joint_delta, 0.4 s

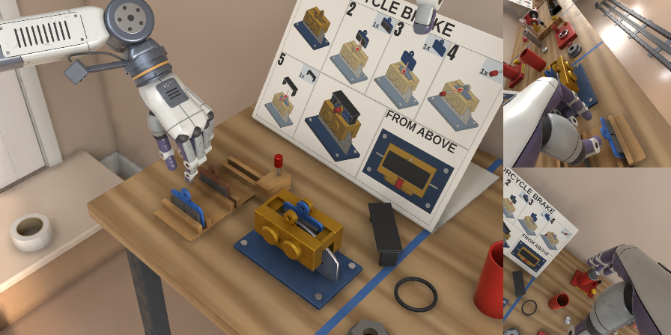R joints 108 21 -72 80 -110 97 -125, 622 -66 1319, 0 0 -100, 100 0 0, 96, tips 15 -12 123, 21 106 124, 4 106 125, -13 107 122, -28 104 102. L joints 66 53 -71 75 115 -76 -77, 558 278 967, -2 -4 -100, 3 100 -4, 13, tips 15 -27 124, 16 -66 126, 6 -44 74, -10 -40 66, -22 -39 59. Torso joints 766. Camera 131 -275 1554, 55 52 -65, 68 -74 -2

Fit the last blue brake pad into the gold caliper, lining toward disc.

R501500501498501500499500 L532437476408509376330499t500499500i500500500m500501500r500500500l500500500 T499
